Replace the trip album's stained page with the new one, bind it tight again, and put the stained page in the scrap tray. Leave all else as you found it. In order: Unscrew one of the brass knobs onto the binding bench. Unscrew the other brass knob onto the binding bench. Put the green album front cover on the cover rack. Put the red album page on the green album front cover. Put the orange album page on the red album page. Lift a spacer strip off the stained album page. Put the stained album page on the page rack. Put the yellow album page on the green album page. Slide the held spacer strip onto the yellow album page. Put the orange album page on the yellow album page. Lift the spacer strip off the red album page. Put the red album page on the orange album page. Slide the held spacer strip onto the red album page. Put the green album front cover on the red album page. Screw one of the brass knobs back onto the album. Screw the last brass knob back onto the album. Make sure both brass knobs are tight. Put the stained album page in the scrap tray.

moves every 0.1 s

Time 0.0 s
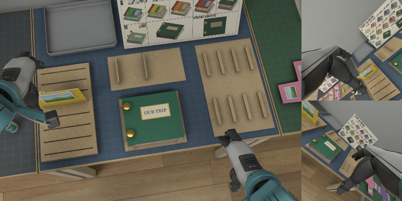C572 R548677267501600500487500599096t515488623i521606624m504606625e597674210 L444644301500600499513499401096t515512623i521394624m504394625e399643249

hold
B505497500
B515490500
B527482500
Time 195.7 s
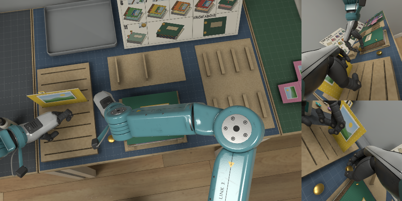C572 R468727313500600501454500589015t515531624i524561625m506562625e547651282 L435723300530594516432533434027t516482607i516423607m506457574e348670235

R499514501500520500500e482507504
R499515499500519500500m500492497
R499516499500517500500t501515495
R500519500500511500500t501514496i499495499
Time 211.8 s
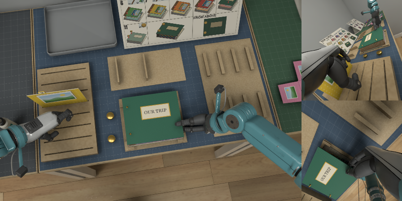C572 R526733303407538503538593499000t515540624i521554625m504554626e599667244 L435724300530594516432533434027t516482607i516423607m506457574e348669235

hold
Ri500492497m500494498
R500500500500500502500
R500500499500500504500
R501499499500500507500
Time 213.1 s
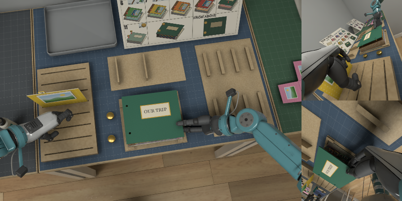C572 R526730303400506502506600500000t515540624i522553625m504554626e601672241 L435724300530594516432533434027t516482607i516423607m506457574e348669235

R501498500501500506500
R500499500500500503500
hold
hold
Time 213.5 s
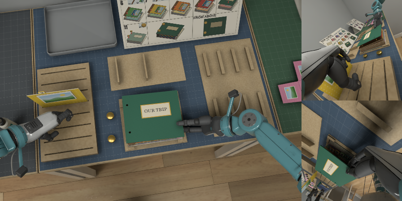C572 R526730303400501502501600500000t515540624i522553625m504553626e601672240 L435724300530594516432533434027t516482607i516423607m506457574e348669235

hold
hold
hold
R500500499
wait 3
Rt503524489i498486494m501491495
Rt505538478i497476487m501486491
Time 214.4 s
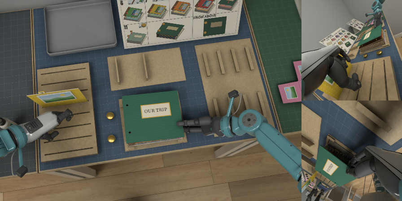C572 R526730302400501502501600500000t515540624i522553625m504553626e601672240 L435724300530594516432533434027t516482607i516423607m506457574e348669235

Rt507544470i497472483m501483489
Ri497472483
hold
Rt507543471
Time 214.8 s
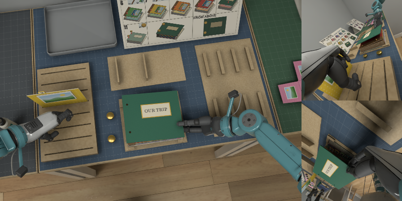C572 R526730302400501502501600500000t515542623i521553625m505553625e601672240 L435724300530594516432533434027t516482607i516423607m506457574e348669235

hold
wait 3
R499501500
hold
R500502500
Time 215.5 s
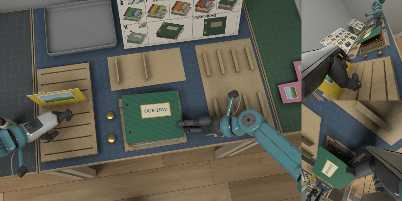C572 R526730302400501502501600500000t515542623i521553625m504553625e601673240 L435724300530594516432533434027t516482607i516423607m506457574e348669235

R501503500
R502503500
R502502501
R503501501
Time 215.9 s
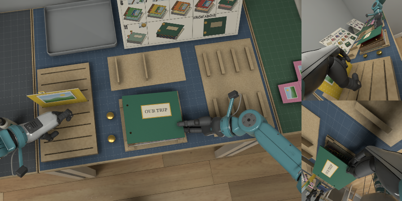C572 R526731302400501502501600500000t515542623i521553625m504553625e600673241 L435724300530594516432533434027t516482607i516423607m506457574e348669235

R503500501
R504500500
R503500500
R502500501
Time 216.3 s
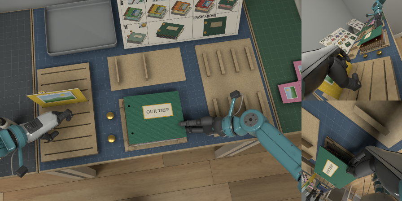C572 R528731303400501502501600500000t515542623i521553625m504553625e601673240 L435724300530594516432533434027t516482607i516423607m506457574e348669235

R502500501
hold
hold
hold
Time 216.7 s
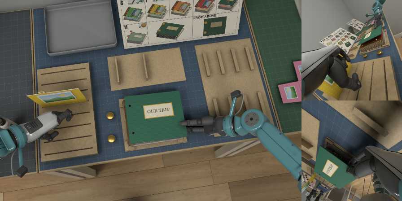C572 R528731303400501502501600500000t515542623i521553625m504553625e601673240 L435724300530594516432533434027t516482607i516423607m506457574e348669235

R499495501500500499500
R499491504500500498500
R499487508500500496500
R498486512500500495500
